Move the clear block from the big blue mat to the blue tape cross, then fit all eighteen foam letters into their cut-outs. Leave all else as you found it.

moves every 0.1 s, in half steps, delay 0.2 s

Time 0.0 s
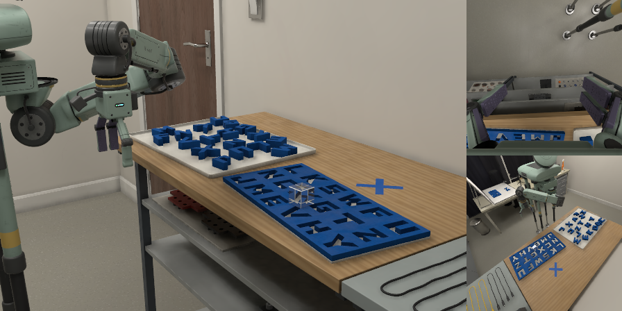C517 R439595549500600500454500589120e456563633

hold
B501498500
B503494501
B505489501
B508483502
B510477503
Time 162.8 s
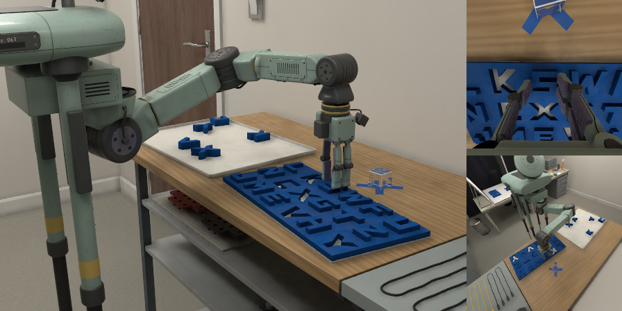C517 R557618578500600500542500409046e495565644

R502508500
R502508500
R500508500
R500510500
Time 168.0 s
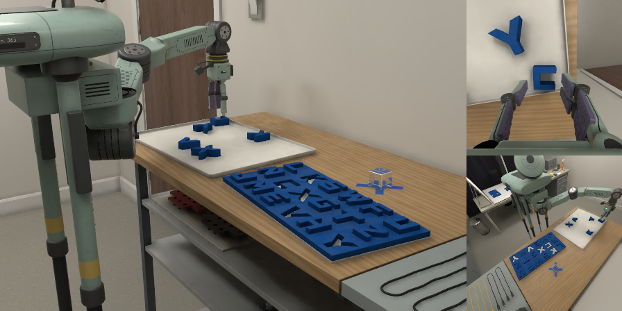C517 R488614746500600500460500592060e430566678

R500528500
R500512500
hold
R500500500
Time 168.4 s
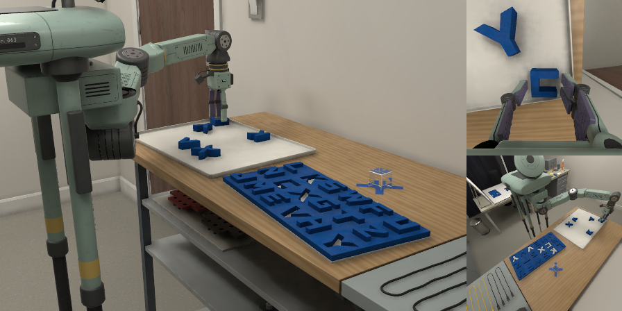C517 R488621746500600500460500592060e428569679

R500500500502502500477
hold
R500500500500500500500
hold
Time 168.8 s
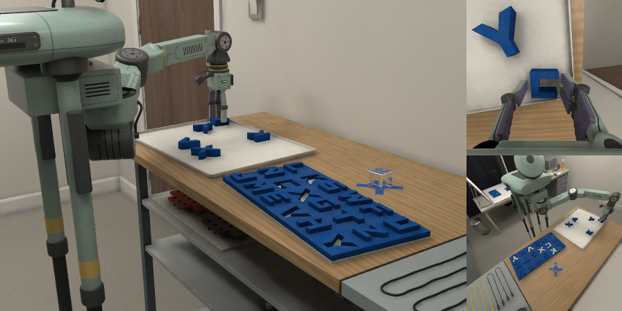C517 R488621746500600500460500592059e428569679

hold
hold
hold
hold
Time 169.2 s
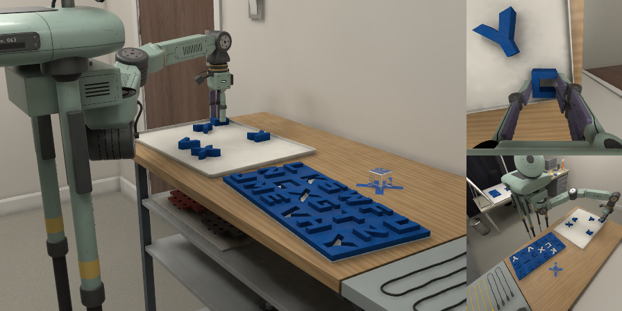C517 R488621746500600500460500592041e428569679

hold
R500498500
R500492500
R500478500
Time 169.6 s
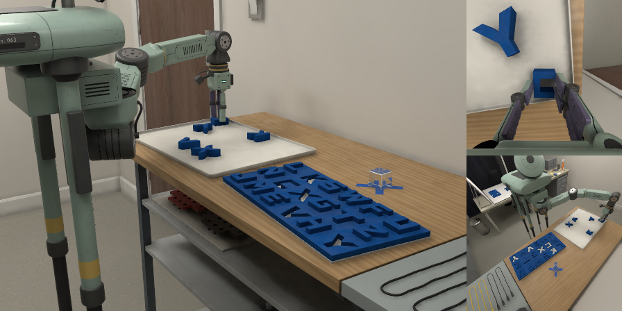C517 R488621746500600500460500592038e428569679

R500468500
R500468500
R500474500
R500484500
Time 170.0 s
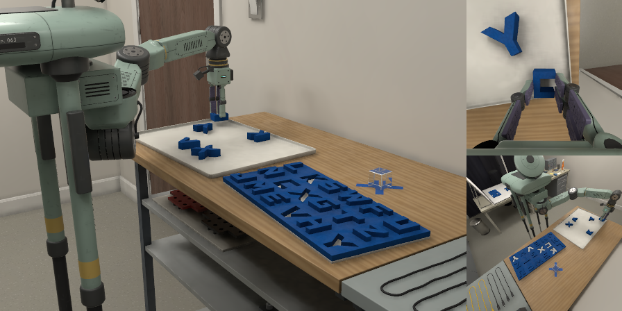C517 R488616746500600500460500592038e429567678

hold
hold
hold
R505494489500508498500
R508488473500518498500
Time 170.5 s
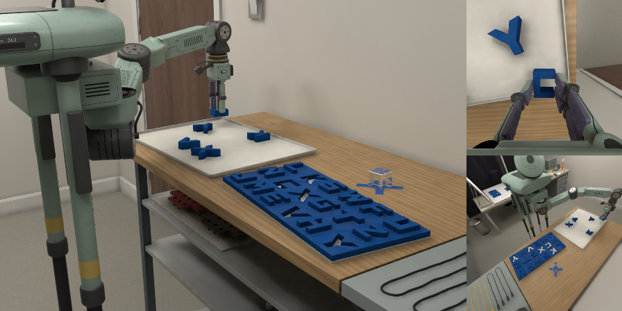C517 R488613746500600500460500592038e430566678

R513486450500530498500
R518488426500542498500e448486493
R525492405500554498500e446490492
R529496390500562498500
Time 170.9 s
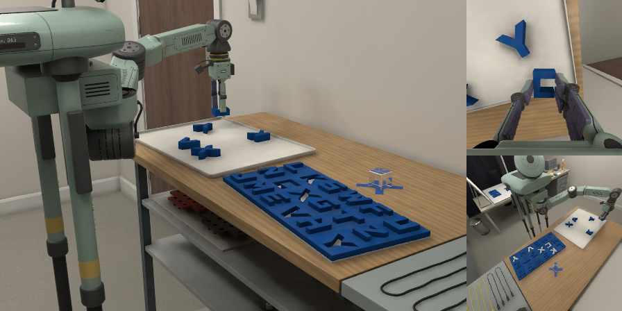C517 R490611740501600501472500596038e425564677

R533500380500566498500
R533500380500568498500
R532500382500568498500
R530500384502566498500
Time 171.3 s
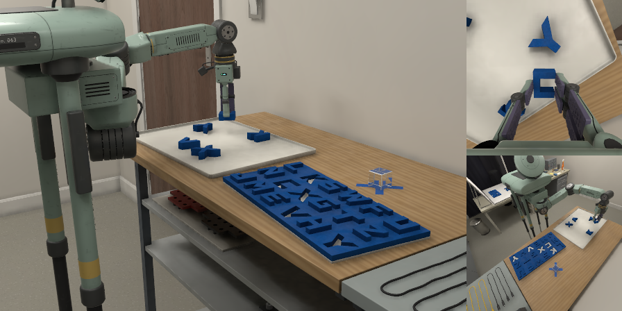C517 R496610718502600502515498599038e415561675

R530500384502566498500
R532500384502566500500
R532500382502566500500e519508506
R533500380502566500500
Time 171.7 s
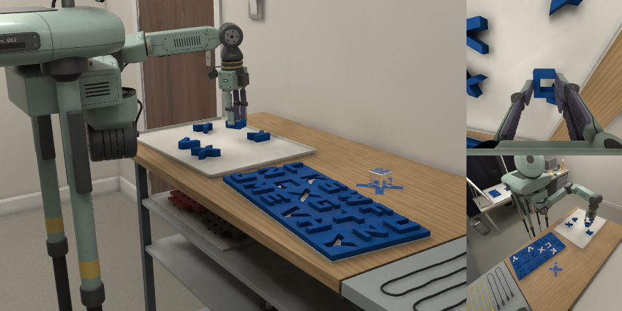C517 R502610692505600503561495579038e411560674

R532500382502566500500
R532498382502566500500
R532500384502566500500
R533500380502568498500
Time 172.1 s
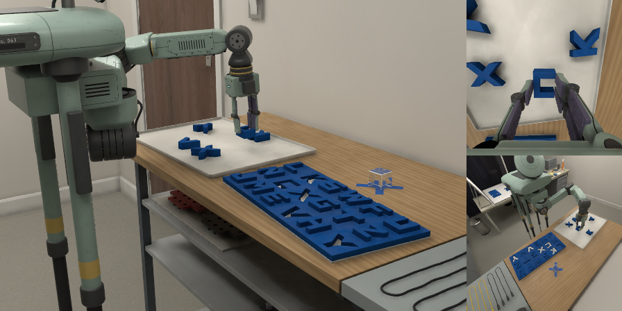C517 R509610667506600504591493541038e416560675

R532500384504564499500e569506505
R532500384504564501500
R532500384504566501500
R532500384504566501500
